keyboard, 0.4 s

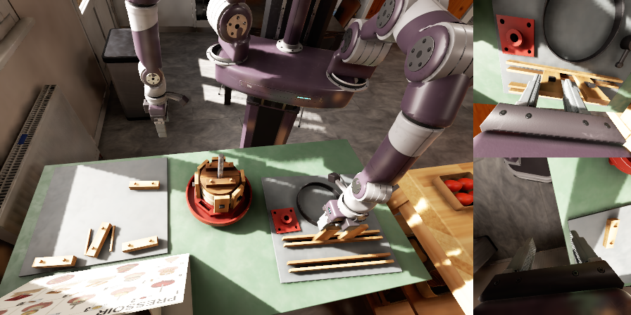R -216 628 603, 0 100 0, 11 0 -99, 70. L 338 645 254, 0 100 0, 100 0 9, 45. Base. Camera 760, 7 80 60, 100 -9 0

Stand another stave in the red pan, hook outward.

L> d1 r25 s1 x10
